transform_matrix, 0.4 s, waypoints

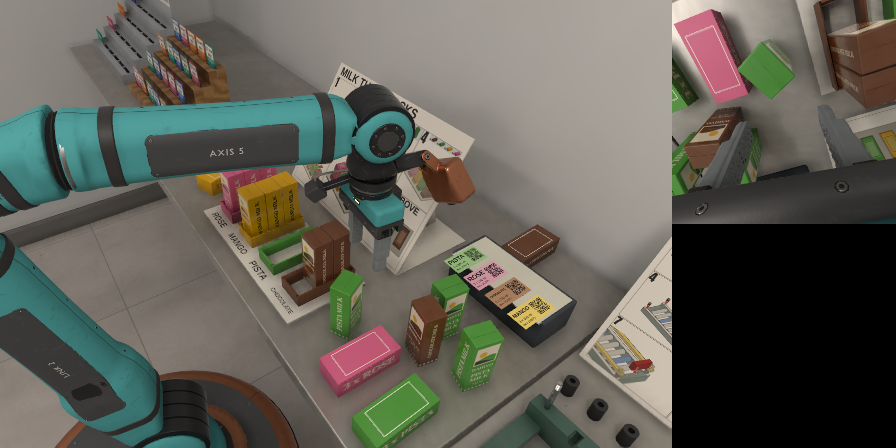R 429 -108 167, 0 1 -100, 9 100 1, 63. Base. Camera 80 -555 694, 42 64 -64, 84 -54 0
matrix: -0.996 0.086 -0.001 0.429 0.086 0.996 0.006 -0.108 0.002 0.006 -1.000 0.167; gripper: 0.063
base: 0.000 0.000 0.000

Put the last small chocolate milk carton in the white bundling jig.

matrix: -0.982 0.188 -0.002 0.459 0.188 0.982 0.000 -0.214 0.002 0.000 -1.000 0.160
